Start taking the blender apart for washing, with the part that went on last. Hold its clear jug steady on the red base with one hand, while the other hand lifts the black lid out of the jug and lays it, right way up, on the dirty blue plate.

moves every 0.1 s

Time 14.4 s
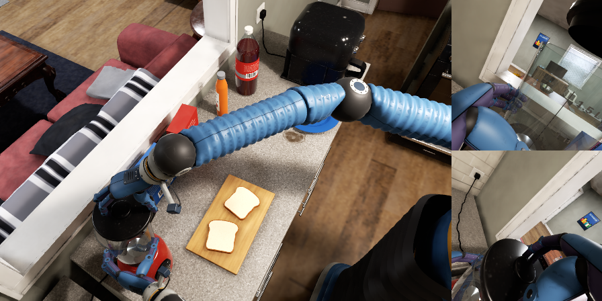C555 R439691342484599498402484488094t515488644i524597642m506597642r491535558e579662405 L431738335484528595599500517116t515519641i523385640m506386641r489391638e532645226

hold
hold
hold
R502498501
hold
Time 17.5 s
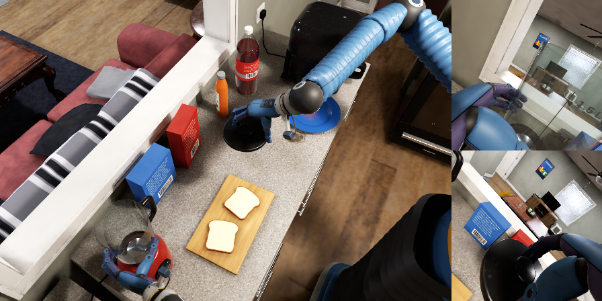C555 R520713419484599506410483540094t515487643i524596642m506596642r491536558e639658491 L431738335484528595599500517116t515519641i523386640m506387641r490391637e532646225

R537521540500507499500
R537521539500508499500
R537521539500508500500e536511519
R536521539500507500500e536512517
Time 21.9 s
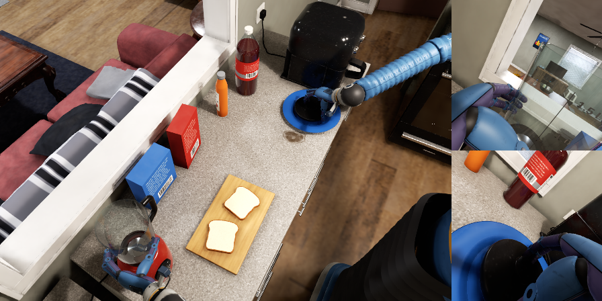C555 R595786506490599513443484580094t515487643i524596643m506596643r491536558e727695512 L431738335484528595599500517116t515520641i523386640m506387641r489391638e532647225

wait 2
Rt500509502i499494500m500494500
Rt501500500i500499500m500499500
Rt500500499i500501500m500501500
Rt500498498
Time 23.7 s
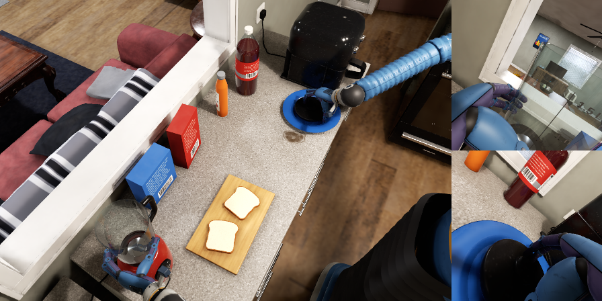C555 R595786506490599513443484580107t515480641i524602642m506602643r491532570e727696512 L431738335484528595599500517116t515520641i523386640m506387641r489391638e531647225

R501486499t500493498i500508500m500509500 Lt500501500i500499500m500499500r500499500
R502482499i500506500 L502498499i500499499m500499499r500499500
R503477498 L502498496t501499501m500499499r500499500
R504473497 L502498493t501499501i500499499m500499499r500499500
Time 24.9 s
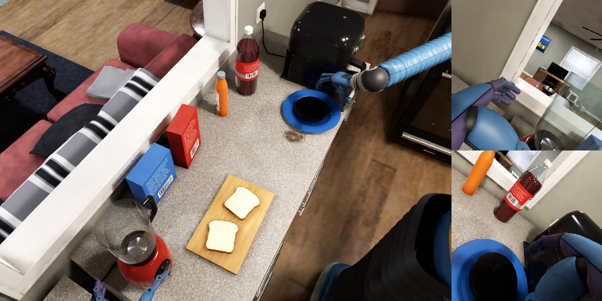C555 R603754495490599514443483580116t515474639i524611642m506611643r491532570e739690509 L436733311484528595599499517116t515546626i523366625m506366626r490370625e544651201

R507483491 L505488476500500500500e516508476
R506487494 L504491482m500502502e512510481
R504492497 L503494490i500501501
Li500502502
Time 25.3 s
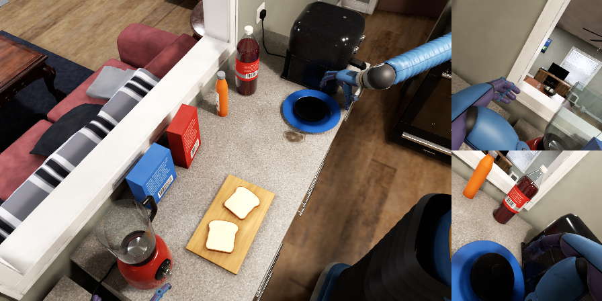C555 R605749492490599513443483580116t515474639i524611642m506611643r491532570e741689509 L437730303484528595598499517116t515547626i523366625m506368628r490368624e550654192

Li500502502
Li500502502
R502499500
hold
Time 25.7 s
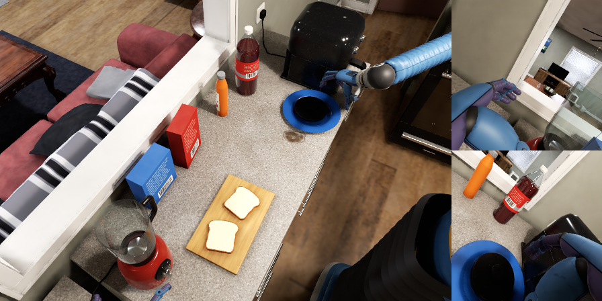C555 R605749492490599513443484580116t515474639i524611642m506611643r491532570e741689509 L437730303484528595599499517116t515547626i523368628m506368628r490368624e551654192

L502497499
R503499500
L501498500
hold
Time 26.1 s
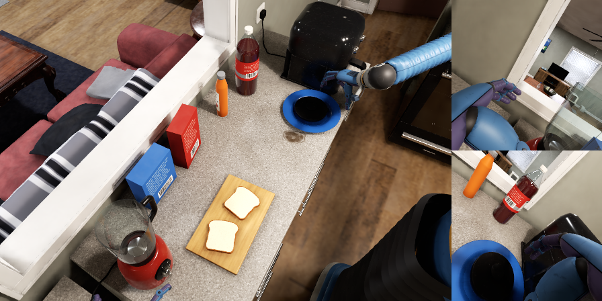C555 R606749492490599513443483580116t515474639i524611642m506611643r491532570e741689509 L437730303484528595599499517116t515547626i523368628m506368628r490368624e551655192

hold
hold
hold
hold
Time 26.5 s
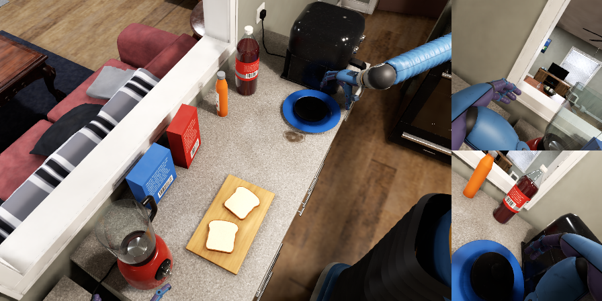C555 R606749492490599513443484580116t515474639i524611642m506611643r491532570e741689509 L437730303484528595599499517116t515547626i523368628m506368628r490368624e551655192

hold
hold
hold
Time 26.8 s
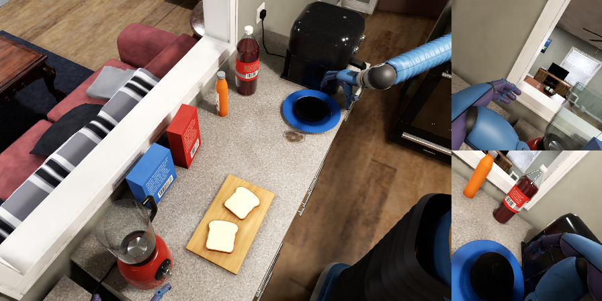C555 R606749492490599513443484580116t515474639i524611642m506611643r491532570e741689509 L437730303484528595599499517116t515547626i523368628m506368628r490368624e551655192

hold
hold
hold
hold
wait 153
done
